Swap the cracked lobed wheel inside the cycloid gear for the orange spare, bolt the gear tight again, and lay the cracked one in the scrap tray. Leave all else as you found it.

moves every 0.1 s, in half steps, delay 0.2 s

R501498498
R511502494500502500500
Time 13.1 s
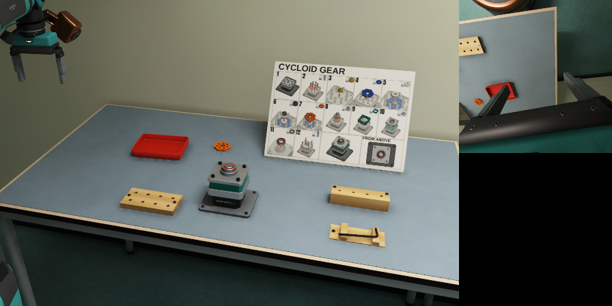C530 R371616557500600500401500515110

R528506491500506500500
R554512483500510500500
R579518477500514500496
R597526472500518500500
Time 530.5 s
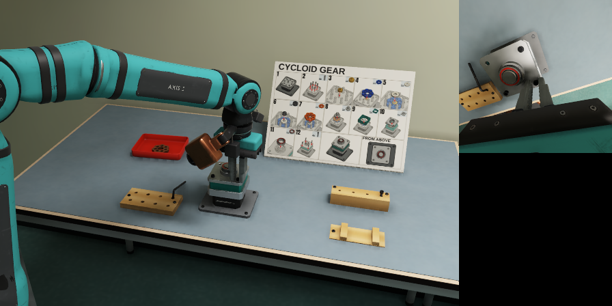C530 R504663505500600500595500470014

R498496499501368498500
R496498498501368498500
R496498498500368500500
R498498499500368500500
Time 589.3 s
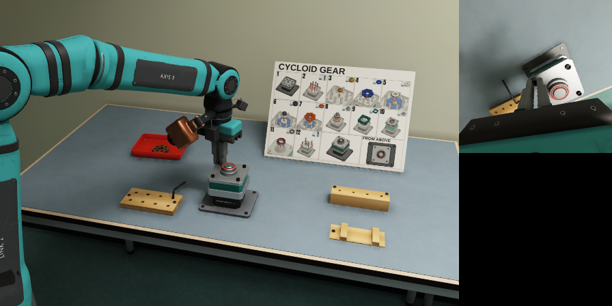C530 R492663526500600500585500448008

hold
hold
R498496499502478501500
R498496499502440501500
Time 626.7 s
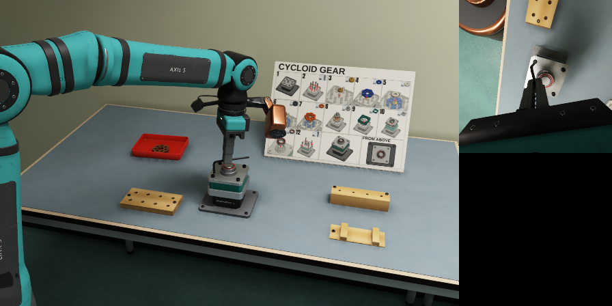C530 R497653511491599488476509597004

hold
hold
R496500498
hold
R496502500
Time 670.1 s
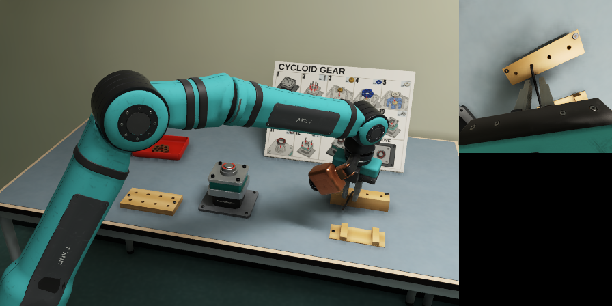C530 R577678507500599515588507453016

R497486497500500500497
hold
hold
hold
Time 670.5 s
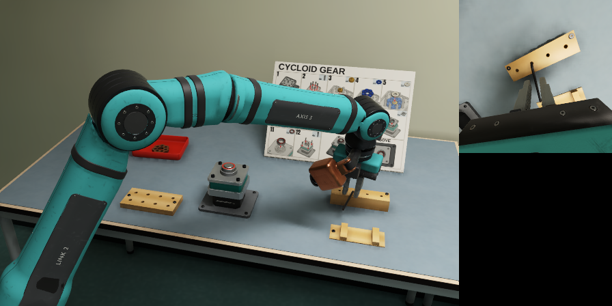C530 R577674506500599515588507453018

hold
R498494499500492500500
R496490498498484499500
R496488498497478501500
R496488498496474500500
R496488498496470500500
R496486500496464498500
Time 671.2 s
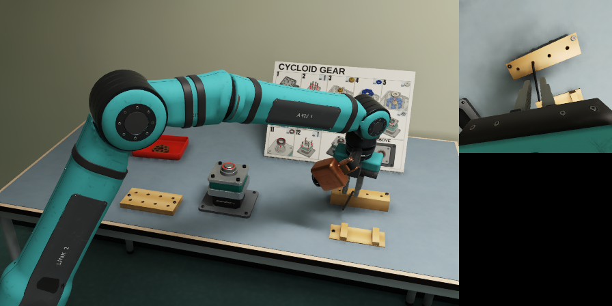C530 R577674506499599514591506460018

R494484499495460497500
R493484497495460497500
R493486497495460497500
R493486497496460500500
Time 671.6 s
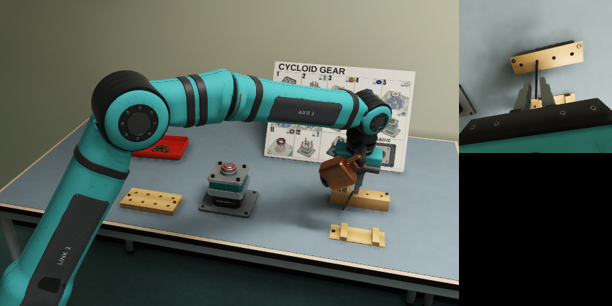C530 R577672506497599511597505478018

R491486500496460505500
R491488500495460506500
R489490499494458508500
R487490499494458508500
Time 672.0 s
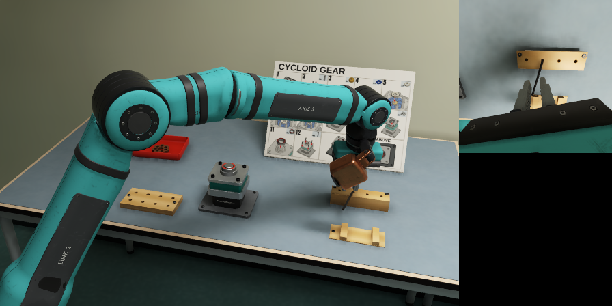C530 R576670506495600507600505502018

R487490499494458508500
R487490499491460509500
R488492497491460509500
R488492497490458508500
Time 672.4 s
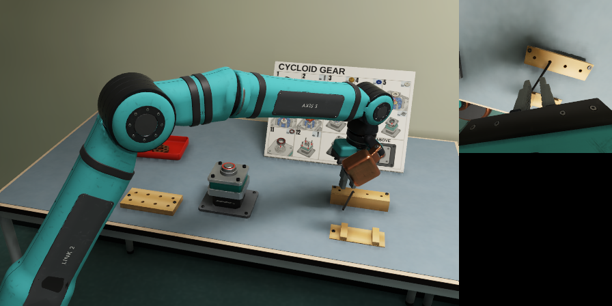C530 R574669506489599501596510526018

R488494497491458509500
R487492499490458511500
R487494499490460511500
R487494499490460513500
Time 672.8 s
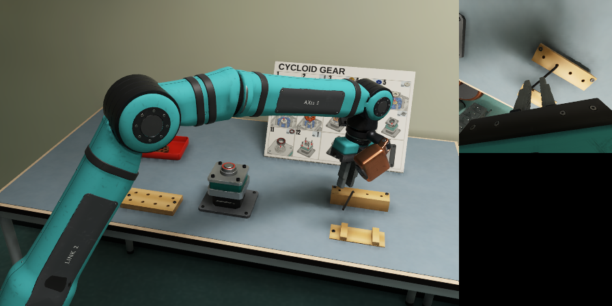C530 R572668506485599493586517548018

R486494498488460512500
R486494498488460512500
R486494496486460511500
R489496495486460511500
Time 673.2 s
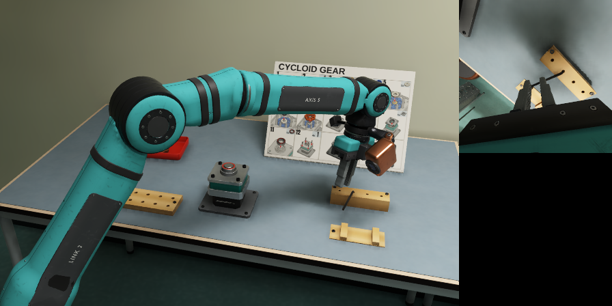C530 R571667506481597483571526565018

R489496495485458509500
R490496498485458509500
R490496498483458508500
R491498496483460508500
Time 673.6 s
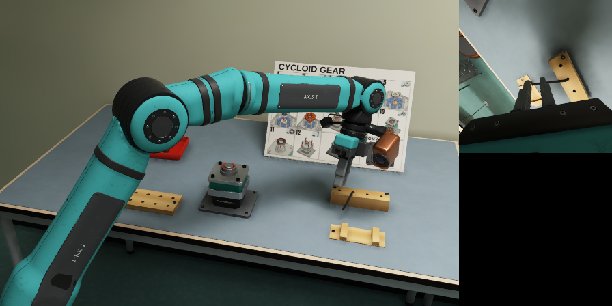C530 R569667506480593470552536578018

R491498496481460507500
R493498497482460505500
R493500497483460503500
R495502497481460502500
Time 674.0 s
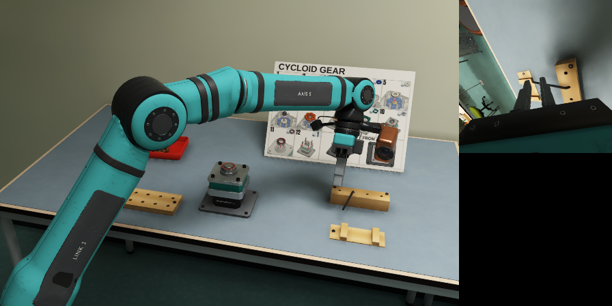C530 R567667505485589457530546584018

R495500497481458502500
R497502497480458500500
R497500497483460499500
R499502497481460498500
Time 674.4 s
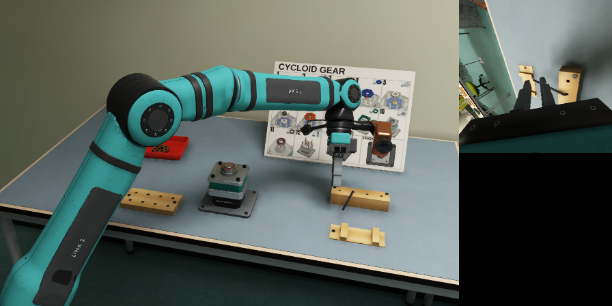C530 R567668505495583445509555583018

R499500497482460496500
R502502496482458496500
R501500498483458494500
R501504498483458494500
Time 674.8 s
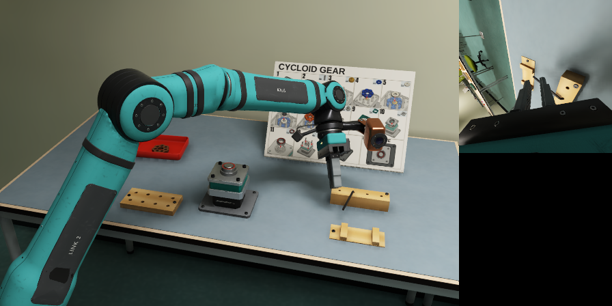C530 R567669505510577437490564576018

R503506499485460493500
R502506501486460491500
R504504502486460491500
R504506500487458490500
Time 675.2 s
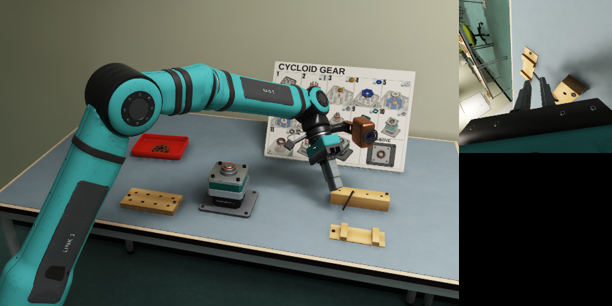C530 R567670504528570434475572565018

R506506501487458490500
R506506501489458490500
R508508502489460490500
R508510502492460490500
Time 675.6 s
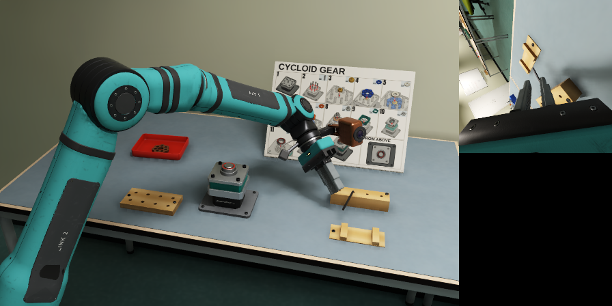C530 R568671505547562437465578551018

R508508502492462490500
R508508502493464490500
R506506501495470491500
R504504500497476492500
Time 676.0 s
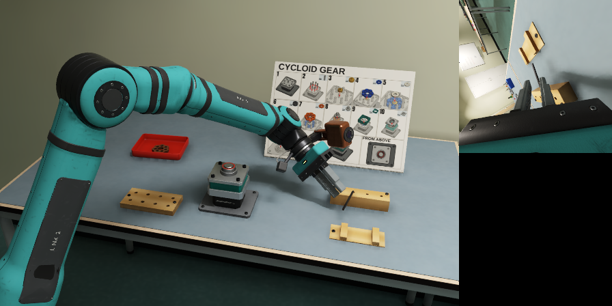C530 R570674505564556447459583537018

R504504500498480495500
R504502502498484495500
R503500499499488497500
hold
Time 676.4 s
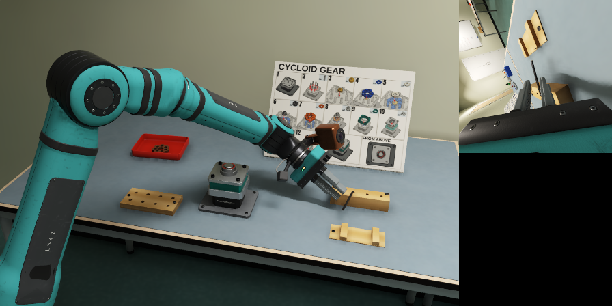C530 R571675505574551456457586528018

hold
hold
R501500498500500500503
R504502495500500500497
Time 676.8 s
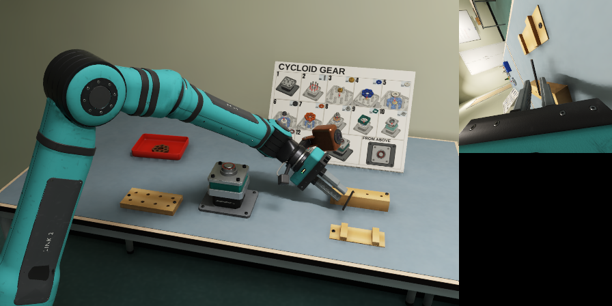C530 R572675506577550460457587526018

R508506493
R510506492500500500493
R511506490
R512506492
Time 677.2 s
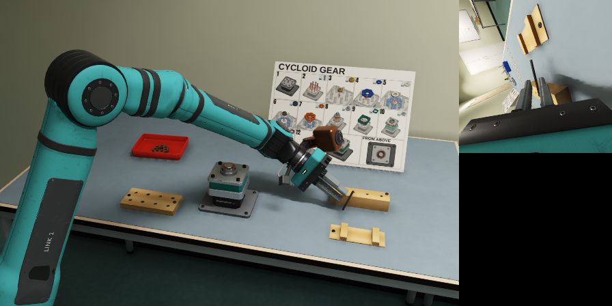C530 R573676505577550460457587525015

R510504493
R507504494
R504502495
R503500497
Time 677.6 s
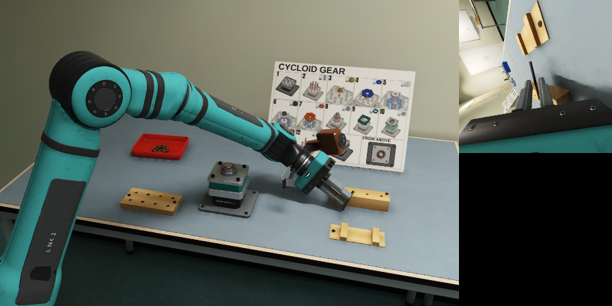C530 R575678504577550460457586525014

hold
hold
hold
R499498497501500498497
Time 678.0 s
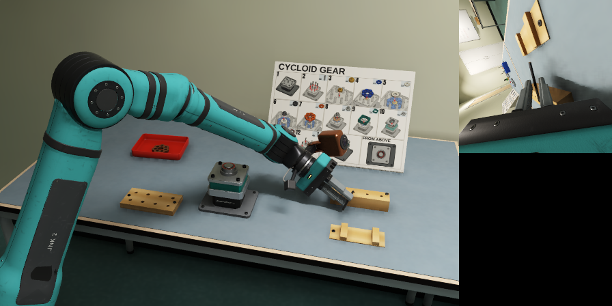C530 R576678504577550460457586525014

R501498498501500498486
hold
hold
hold
hold
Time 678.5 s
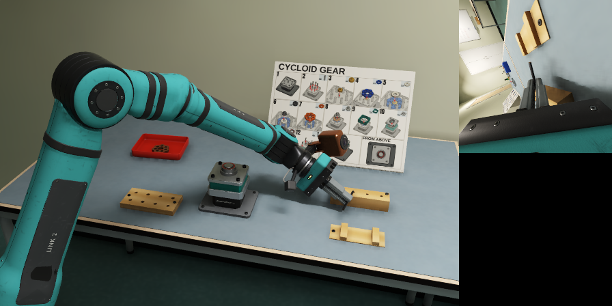C530 R576678504577550460457587526004

hold
R499496497499500502500
hold
R499492497497500501500
R499490497497500501500
R499486497497500501500
R499484497
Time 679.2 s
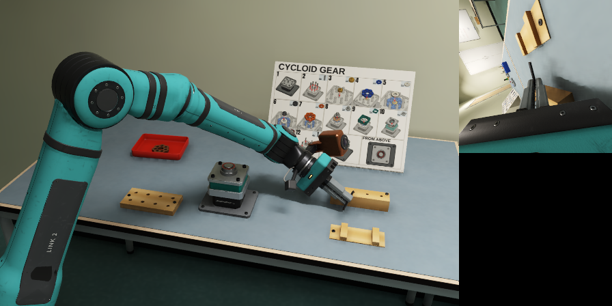C530 R576678503577550460457587525004

R499484497
R499484497
hold
hold
